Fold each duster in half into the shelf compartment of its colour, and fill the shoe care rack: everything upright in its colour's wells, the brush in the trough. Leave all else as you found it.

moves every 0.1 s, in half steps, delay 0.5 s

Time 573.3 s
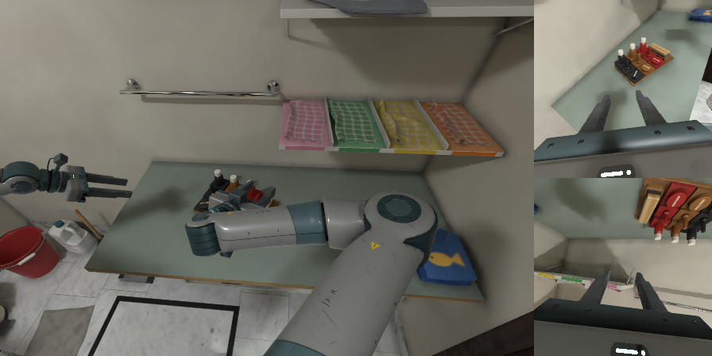C545 R494632373538541583409500542059e550585304 L375656397563565543557500418060e267596316

done
